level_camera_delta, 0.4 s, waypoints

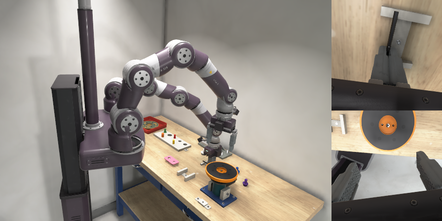R 256 495 938, 0 100 0, 80 0 -60, 94. L 289 760 1179, 1 100 -1, 80 0 60, 5. Base. Camera 787, 1 35 94, 100 -4 0

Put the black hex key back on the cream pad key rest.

R500500500500500500500 L500509500500500500495
